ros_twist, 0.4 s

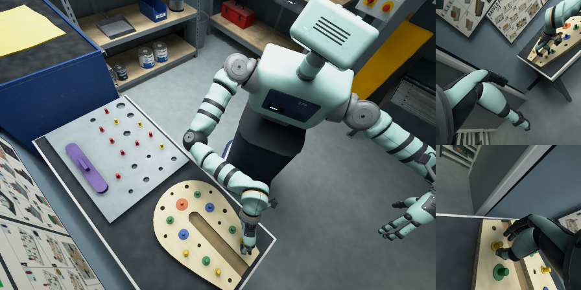R 594 11 67, 0 0 -100, 96 28 0, 28, tips 13 19 105, 18 60 105, 3 59 105. L 459 307 322, 0 0 -100, -91 42 0, 81, tips 13 10 103, 18 -89 104, 3 -90 105. Base. Camera 743 -134 794, -54 -8 -84, -34 93 13

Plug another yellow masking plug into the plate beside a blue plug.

right_twist: {linear: {x: -0.052, y: -0.108, z: 0.069}, angular: {x: 0.00, y: 0.00, z: -0.15}}
right_gripper: {position: 0.028}
right_thumb: {thumb_x: 0.000, thumb_y: 0.000, thumb_z: 0.000}
right_index: {index_x: 0.000, index_y: 0.000, index_z: 0.000}
right_middle: {middle_x: 0.000, middle_y: 0.000, middle_z: 0.000}
left_twist: {linear: {x: 0.000, y: 0.000, z: 0.000}, angular: {x: 0.00, y: 0.00, z: 0.00}}
left_gripper: {position: 0.081}
left_thumb: {thumb_x: 0.000, thumb_y: 0.000, thumb_z: 0.000}
left_index: {index_x: 0.000, index_y: 0.000, index_z: 0.000}
left_middle: {middle_x: 0.000, middle_y: 0.000, middle_z: 0.000}
cmd_vel: {linear: {x: 0.000, y: 0.000}, angular: {z: 0.000}}
